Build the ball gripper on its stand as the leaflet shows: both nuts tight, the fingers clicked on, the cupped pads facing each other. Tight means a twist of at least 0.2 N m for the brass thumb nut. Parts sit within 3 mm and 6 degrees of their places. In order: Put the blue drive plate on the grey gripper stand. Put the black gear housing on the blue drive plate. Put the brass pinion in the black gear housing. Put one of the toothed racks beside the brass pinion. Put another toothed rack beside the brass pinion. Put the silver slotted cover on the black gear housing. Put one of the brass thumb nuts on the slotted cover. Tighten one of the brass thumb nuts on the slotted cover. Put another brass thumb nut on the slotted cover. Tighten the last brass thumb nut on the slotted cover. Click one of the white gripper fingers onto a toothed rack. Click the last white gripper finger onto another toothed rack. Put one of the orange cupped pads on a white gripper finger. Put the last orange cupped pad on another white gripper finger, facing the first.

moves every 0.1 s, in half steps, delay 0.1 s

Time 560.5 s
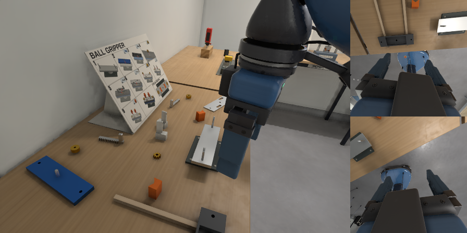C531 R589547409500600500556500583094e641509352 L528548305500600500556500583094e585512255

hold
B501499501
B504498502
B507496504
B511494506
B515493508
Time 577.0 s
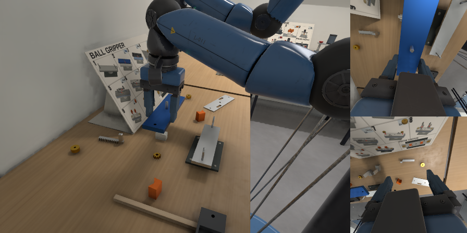C531 R504547452500600500531500595094e570509412 L495566358500600500595500469056e554515304

hold
L504498499502502499500
L509502499
L519506499
L528510498
L537514497
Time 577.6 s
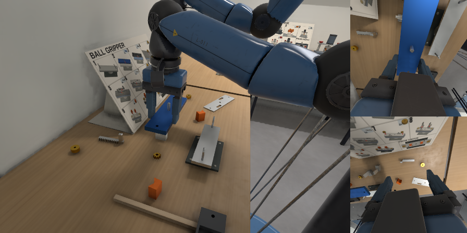C531 R503547452500600500531500595094e570509412 L498568358500600500595500468056e557516302

L544518497
L547518498
L549518498
L548518500502502499500
L545518499
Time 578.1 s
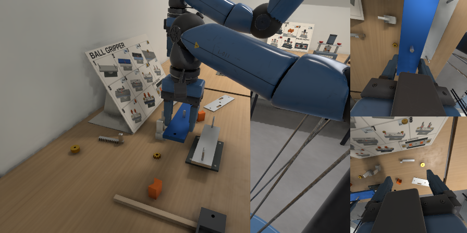C531 R504547452500600500531500595094e570509412 L511573357500600500595500468056e564517296

L538514496
L531510499
L520506501
L513502501
L507500500
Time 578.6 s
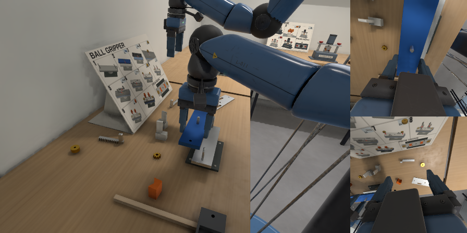C531 R504547452500600500531500595094e570509412 L519577357500600500595500468056e567517293

L503498501
hold
hold
L510498501
L517500501
L522502500
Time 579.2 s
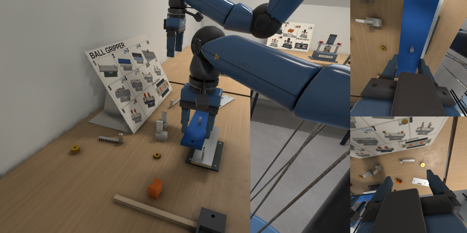C531 R504547452500600500531500595094e570509412 L521577357500600500595500467056e568517292

L520502501
L521502503
L521502503
L520500501
L520500501
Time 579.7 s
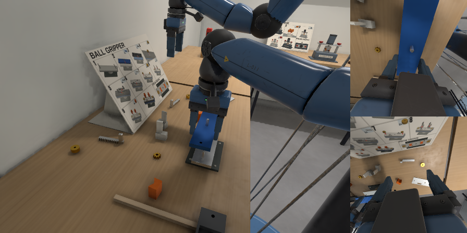C531 R504547452500600500531500595094e570509412 L526579358500600500595500468056e569517290

hold
hold
hold
L503498501
L504500499
L503500498
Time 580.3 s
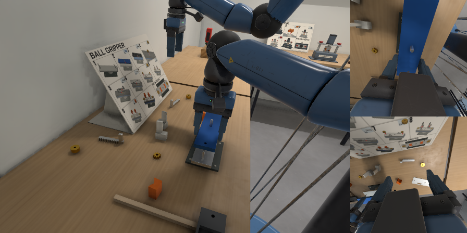C531 R504547452500600500531500595094e570509412 L529579358500600500595500468056e570517289

hold
hold
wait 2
L502500499
L502504499
L500504500
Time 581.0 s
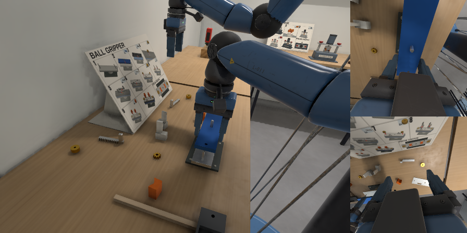C531 R504547452500600500531500595094e570509412 L529579357500600500595500468056e570517289

L500498500
hold
hold
hold
hold
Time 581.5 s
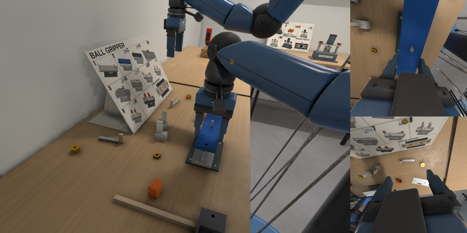C531 R504547452500600500531500595094e570509412 L529579357500600500595500468056e570517289

hold
hold
L498496501500502500500
hold
L498496501
L498498501
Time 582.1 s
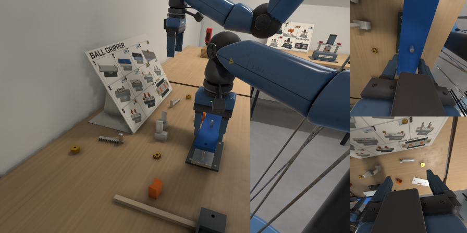C531 R504547452500600500531500595094e570509412 L528579358500600500594500467056e570517289

hold
L501500502
L503502501
L502502499
L502502499
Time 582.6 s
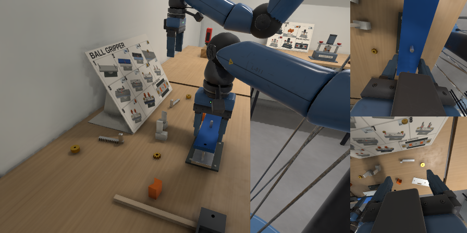C531 R504547452500600500531500595094e570509412 L528580358500600500594500467056e570517289

L500504500
L500504500
L500504500
L502504499
L502506499
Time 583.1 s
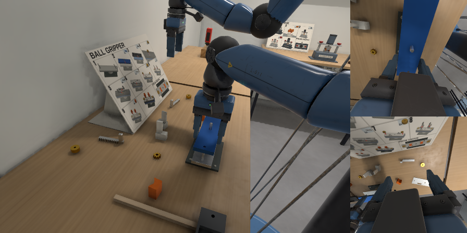C531 R504547452500600500531500595094e570509412 L528582358500600500594500467056e570517289

L502508499
L502508499
L502508499
L502510499
L500496500500500500500
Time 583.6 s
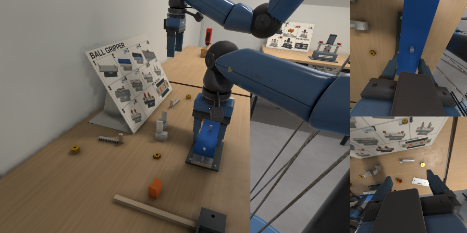C531 R504547452500600500531500595094e570509412 L528584358501600502594500467056e570517289

hold
hold
L502496499500500500500
L502496499
hold
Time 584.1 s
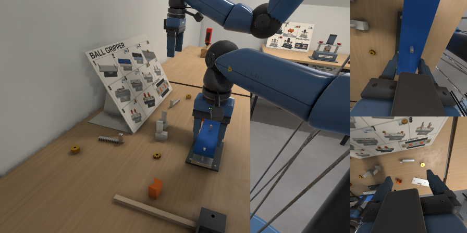C531 R504547452500600500531500595094e570509412 L528584358500600501594500467056e570517289

L500498500500502500500
L500500500
L502504499
L501506502497500499500
L500510500
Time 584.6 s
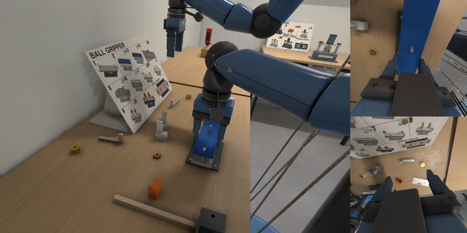C531 R504547452500600500531500595094e570509412 L528584358501600501594500467056e570517289

L500512500
L500496500500500500500
L502490499498500501500
hold
hold
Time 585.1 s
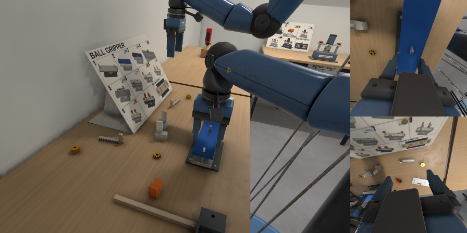C531 R504547452500600500531500595094e570509412 L528585358500600500594500467056e570517290

hold
hold
hold
L500496500500500500500
hold
hold
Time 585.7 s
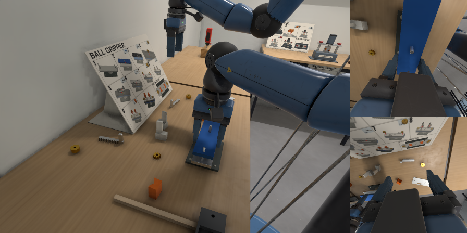C531 R504547452500600500531500595094e570509412 L528584358500600500594500467056e570517290

L500498500500500500500
hold
L500498500498498501500
L500498500496498501500
L500500500496500501500
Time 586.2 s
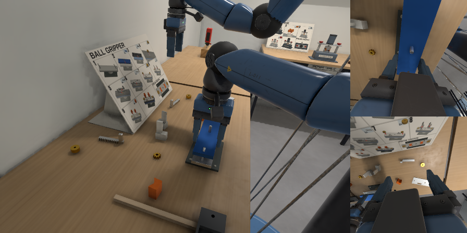C531 R504547452500600500531500595094e570509412 L528584358500600497595500468056e569517291

L500502500
L500502500498500501500
L500502500
L500504500
L500508500
